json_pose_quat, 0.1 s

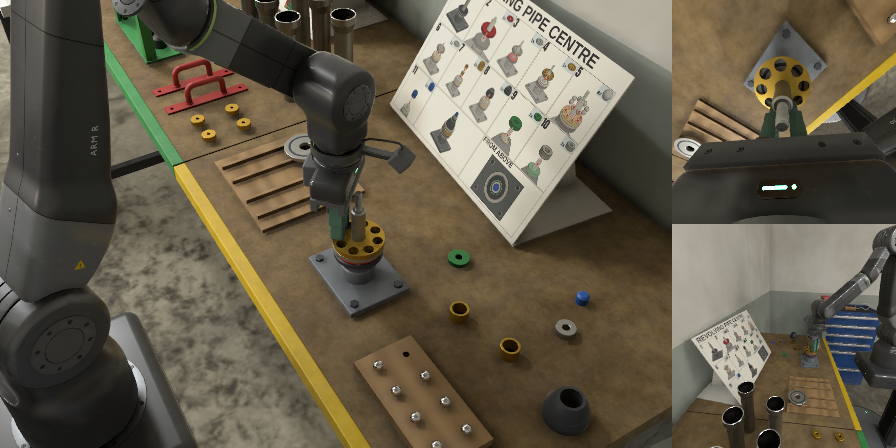R 463 49 98, 0 0 -100, -70 -71 0, 12. Base. Camera 114 -599 809, 34 64 -69, 87 -48 -2
{"arm": {"position": [0.463, 0.049, 0.098], "rotation": [0.000, -0.926, 0.378, 0.000], "gripper": 0.012}, "base": [0.000, 0.000, 0.000]}

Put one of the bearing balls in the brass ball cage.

{"arm": {"rotation": [0.001, -0.926, 0.378, 0.000], "gripper": 0.027}}
